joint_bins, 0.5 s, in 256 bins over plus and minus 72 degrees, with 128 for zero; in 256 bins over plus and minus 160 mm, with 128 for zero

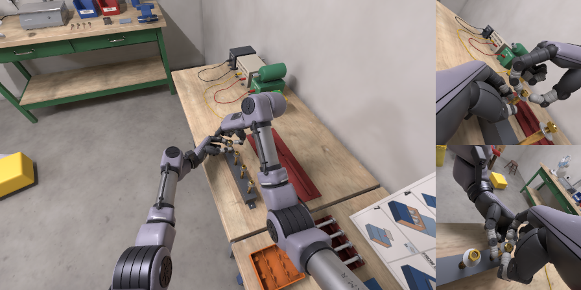R joints 49 0 75 30 -99 -42, 660 -187 898, 0 0 -100, 60 80 0, 13, tips 16 27 108, 23 66 109, 5 44 74, -11 40 66, -27 38 59. L joints 51 -19 34 71 -51 -3, 660 -184 870, -24 -96 -16, -97 25 0, 3, tips 15 -38 125, 21 -55 124, 5 -56 125, -12 -43 55, -28 -40 51. Torso joints 350. Base. Head -16 52. Camera 233 -21 1457, 60 -17 -78, -27 -96 0

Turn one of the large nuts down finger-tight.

121 123 138 109 135 151 11 128 131 128 127 122 128 128 128 128 128 128 128 128 128 128 127 128 129 127 128 129 0 128 128 128 128 128 128 128 128 128 128 128 128 128 128 128 128 128 128 128 128 128
